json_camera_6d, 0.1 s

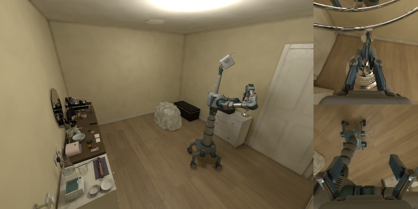R 1204 -32 1731, -2 92 39, -7 39 -92, 96. L 1430 85 1998, 54 71 -45, -79 23 -57, 13. Base. Camera 1170, 2 -92 -39
{"right": {"position": [1.204, -0.032, 1.731], "rotation": [0.997, 0.045, -0.055, -0.068, 0.388, -0.919], "gripper": 0.096}, "left": {"position": [1.430, 0.085, 1.998], "rotation": [0.306, -0.663, -0.683, -0.786, 0.229, -0.574], "gripper": 0.013}, "base": [0.000, 0.000, 0.000]}

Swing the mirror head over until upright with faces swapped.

{"right": {"position": [1.204, -0.032, 1.731], "rotation": [0.997, 0.044, -0.056, -0.068, 0.388, -0.919], "gripper": 0.096}, "left": {"position": [1.430, 0.084, 1.999], "rotation": [0.305, -0.663, -0.684, -0.786, 0.230, -0.574], "gripper": 0.000}, "base": [0.057, 0.021, 0.092]}
